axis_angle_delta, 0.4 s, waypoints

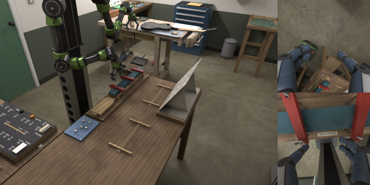R 326 40 981, -1 -2 -100, 2 -100 2, 79, tips 0 -48 146, 12 48 147, -12 48 147. L 78 701 1147, 0 0 -100, 87 50 0, 71, tips 0 45 145, 12 -43 146, -12 -44 146. Base. Camera 1129 -1088 1787, -39 72 -57, 88 48 2

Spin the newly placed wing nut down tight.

right position: 0.3 0.0 0.0; rotation: 0.29 -0.84 -0.46 0.1; gripper: 8.0; thumb: 0.0 -0.1 0.0; index: 0.0 -0.1 -0.1; middle: 0.0 0.0 0.0
left position: 0.0 0.0 0.0; thumb: 0.0 0.1 -0.1; index: 0.0 0.0 0.0; middle: 0.0 0.0 0.0
base: 0.0 0.0 0.0
